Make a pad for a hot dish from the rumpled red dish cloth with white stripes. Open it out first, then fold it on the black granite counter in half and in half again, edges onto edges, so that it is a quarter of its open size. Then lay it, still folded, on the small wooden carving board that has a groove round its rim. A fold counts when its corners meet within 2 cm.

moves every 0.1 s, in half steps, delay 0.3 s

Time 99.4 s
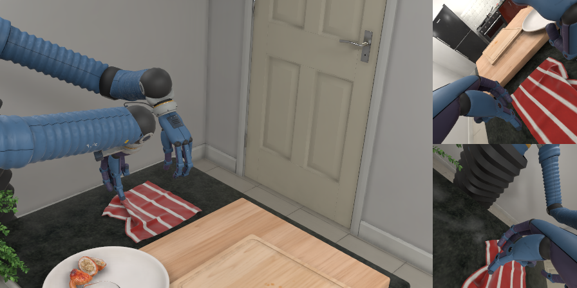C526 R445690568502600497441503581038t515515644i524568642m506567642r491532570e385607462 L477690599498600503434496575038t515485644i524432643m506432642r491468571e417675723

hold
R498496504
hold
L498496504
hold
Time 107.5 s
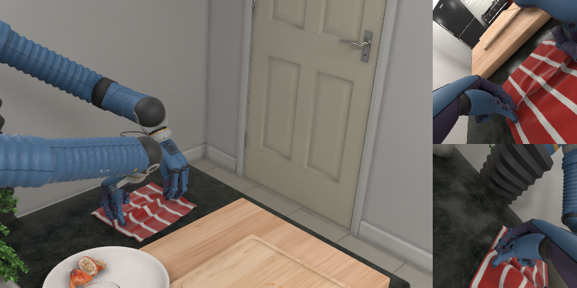C526 R445712568503600497427504568005t514527644i524549642m506546642r491532570e392615467 L475711601497600503426496567002t514472644i524455643m506453642r491468571e410686725

Ri500495500 Lt500495499
Rt501506500i499498499m500497498 Lt500496500i499502498m500503498
Rt501511500i498497498m500494497r500500497 Lt500491500i498505497m499505497r500500497
Rt501516499i497495497m499492496r500500496 Lt501486499i497507496m499507495r500500496
Lt501485499m499508496
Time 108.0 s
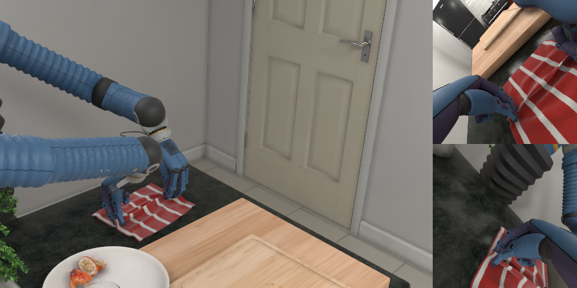C526 R445712568503600497427504568000t514528644i524543643m506543643r491532570e392615467 L475711601497600503426496567000t515470644i524458643m506457643r491468571e410686725

Rr500501496 Lr500499496
Lr500499496
Rr500501497
Rr500501497 Lr500499497
Rr500501497 Lr500499497
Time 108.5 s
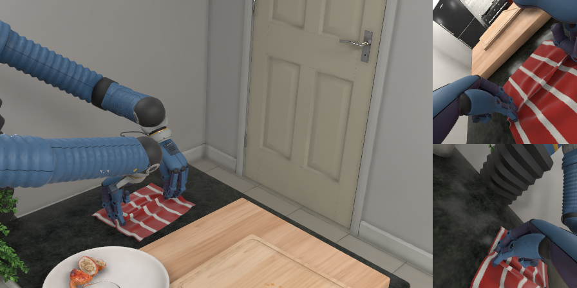C526 R445712568503600497427504568000t514529644i523543642m506543643r491532565e392615467 L475712601497600503426496567000t515470644i524458642m506457643r491468565e410686725

Rr500501497 Lr500499497
Rr500501497 Lr500499497
hold
Rr500502498 Lr500498498
hold
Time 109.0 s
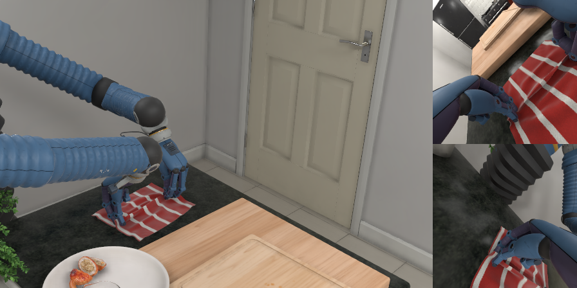C526 R445712568503600497427504568000t514529644i523543642m506543643r491534560e392615467 L475712601497600503426496567000t515470644i524458642m506457643r491466560e410686725

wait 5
L498498502
R498496502 L498496502
R496488502 L498488502
R496480502 L498478502500502500500
R498472500 L498472502
R498470500e502486502 L496470502e506494494
R496474502500498500500 L498474502e508486501
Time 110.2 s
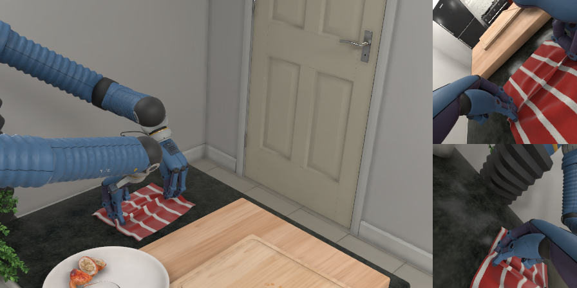C526 R445711568503600497427504568000t514529644i523543642m505543643r491536557e392615467 L475711601497600503426496567000t515470644i524458642m506457643r491464558e410686725

R496480502 L498480504498502498500
L500488504
L498496502500500500500
R498496502 L498496500
hold
